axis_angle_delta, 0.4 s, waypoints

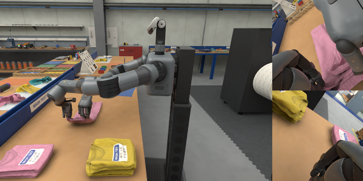R 490 212 84, 0 0 -100, 14 99 0, 0, tips 17 43 121, 24 56 125, 6 56 124, -13 51 121. L 612 222 79, 0 0 -100, -25 97 0, 0, tips 17 -46 120, 24 -56 124, 6 -55 124, -13 -52 121. Base. Camera 93 1118 606, 9 -93 -35, -99 -10 1

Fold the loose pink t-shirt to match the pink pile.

right position: 0.2 -1.8 2.1; rotation: -0.62 0.78 -0.05 0.1; thumb: 0.4 2.4 -1.2; index: -0.2 -1.9 -0.9; middle: 0.0 -0.9 -0.4; ring: 0.0 0.0 0.0
left position: 0.2 -2.0 2.2; rotation: -0.31 0.03 -0.95 0.1; thumb: 0.4 -2.2 -1.2; index: -0.1 1.7 -0.8; middle: 0.0 0.8 -0.4; ring: 0.0 -0.1 0.0
base: 0.0 0.0 0.0
